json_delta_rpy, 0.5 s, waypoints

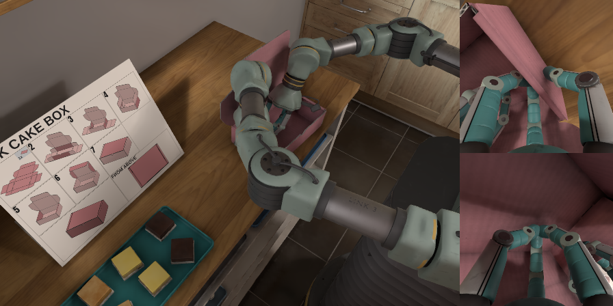R 582 -26 876, 5 43 -90, 9 90 43, 0, tips 0 -2 145, 2 7 147, -7 5 147. L 591 66 904, -3 -7 -100, 15 99 -8, 11, tips 0 19 145, 5 -9 141, -6 -9 141. Base. Camera 246 633 1686, 37 -50 -78, -80 -61 1

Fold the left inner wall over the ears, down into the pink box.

{"right": {"position": {"x": -3.0, "y": -0.1, "z": -7.1}, "rotation": {"roll": 0.0, "pitch": 0.5, "yaw": 0.1}, "grip": 0.23, "thumb": {"thumb_x": 0.0, "thumb_y": 21.8, "thumb_z": -15.4}, "index": {"index_x": -28.1, "index_y": -21.7, "index_z": -26.9}, "middle": {"middle_x": 29.2, "middle_y": -16.8, "middle_z": -24.7}}, "left": {"position": {"x": 2.0, "y": 1.6, "z": 4.3}, "rotation": {"roll": -10.5, "pitch": 0.7, "yaw": -0.2}, "grip": 0.00, "thumb": {"thumb_x": 0.0, "thumb_y": -21.4, "thumb_z": -11.7}, "index": {"index_x": -13.9, "index_y": 14.8, "index_z": -12.7}, "middle": {"middle_x": 15.7, "middle_y": 14.7, "middle_z": -13.1}}, "base": {"forward": 0.1, "left": 0.0, "turn_left": 0.0}}
